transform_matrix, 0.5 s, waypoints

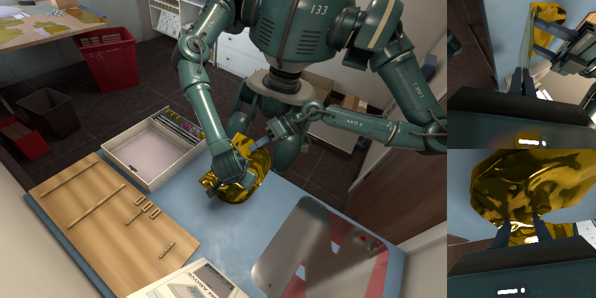R 409 36 797, -54 10 -84, -18 -98 0, 45. L 331 30 860, 45 -58 -67, 76 -14 63, 4. Base. Camera 820 120 1371, -63 -25 -74, -45 89 8
right matrix: 0.822 -0.179 -0.541 0.409 -0.150 -0.984 0.098 0.036 -0.550 0.001 -0.835 0.797; gripper: 0.045
left matrix: 0.462 0.763 0.453 0.331 0.801 -0.139 -0.583 0.030 -0.382 0.632 -0.675 0.860; gripper: 0.004
base: 0.000 0.000 0.000

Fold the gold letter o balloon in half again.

right matrix: 0.827 -0.166 -0.538 0.409 -0.141 -0.986 0.088 0.036 -0.545 0.004 -0.839 0.793
left matrix: 0.455 0.773 0.442 0.333 0.801 -0.139 -0.582 0.030 -0.388 0.619 -0.683 0.861; gripper: 0.003
